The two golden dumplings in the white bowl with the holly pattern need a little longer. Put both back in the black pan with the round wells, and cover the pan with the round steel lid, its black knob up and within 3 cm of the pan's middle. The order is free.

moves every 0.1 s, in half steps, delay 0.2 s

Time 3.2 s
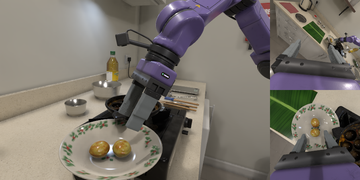C516 R500540330459590487470500595060e579460391 L604491209411541519500458591094e713523221

hold
hold
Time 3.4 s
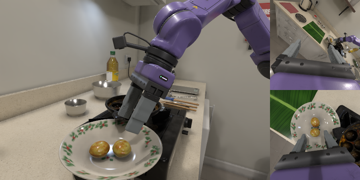C516 R500541330459590487470500595060e579460391 L604491209411541519500458591094e713523221

R500504500
R496520498
R491540496e489514485
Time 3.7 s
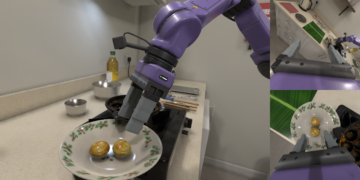C516 R500541330459591487470500595060e579460391 L604491209411541519500458591094e713523221

R487556495e483524478
R485564494e479528478
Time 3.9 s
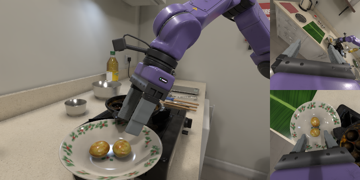C516 R500544330460591487470500595060e578461390 L605491209411541519500458591094e713523221

R487558495e481528483
R488548497
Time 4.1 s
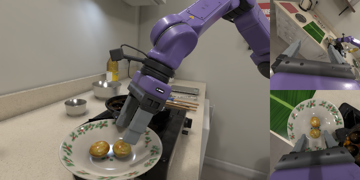C516 R498549329460591487470500595060e576464388 L604491209411541519500458591094e713523221

R494530499
R496516498500498500477
